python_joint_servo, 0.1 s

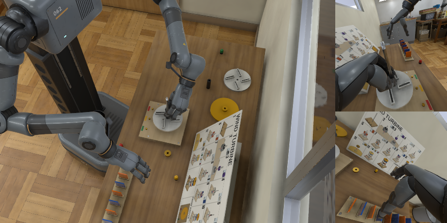R joints -1 42 -16 118 27 -63 22, 532 -278 157, 3 0 -100, 98 18 3, 96, tips 17 -13 122, 29 106 123, 6 107 125, -18 107 121. L joints 32 38 -48 96 84 -51 -13, 502 1 113, -33 -33 -89, -55 83 -10, 9, tips 18 -34 123, 25 -59 124, 6 -59 124, -14 -43 56. Torso joints 756. Base. Camera 904 -566 1337, -29 40 -87, 84 55 -2
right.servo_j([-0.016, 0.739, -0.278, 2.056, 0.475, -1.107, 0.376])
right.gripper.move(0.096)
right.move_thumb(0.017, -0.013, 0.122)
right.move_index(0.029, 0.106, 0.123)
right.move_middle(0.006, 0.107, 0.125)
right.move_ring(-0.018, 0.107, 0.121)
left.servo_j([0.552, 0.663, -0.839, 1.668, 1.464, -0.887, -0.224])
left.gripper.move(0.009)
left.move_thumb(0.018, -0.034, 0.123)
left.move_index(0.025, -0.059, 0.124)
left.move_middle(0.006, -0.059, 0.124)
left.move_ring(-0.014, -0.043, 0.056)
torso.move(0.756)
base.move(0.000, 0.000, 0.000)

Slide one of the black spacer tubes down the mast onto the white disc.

right.servo_j([-0.016, 0.739, -0.278, 2.057, 0.475, -1.107, 0.376])
right.move_index(0.029, 0.106, 0.124)
left.servo_j([0.549, 0.663, -0.839, 1.667, 1.465, -0.886, -0.226])
left.gripper.move(0.011)
left.move_thumb(0.018, -0.033, 0.123)
left.move_index(0.025, -0.060, 0.124)
left.move_ring(-0.013, -0.043, 0.056)
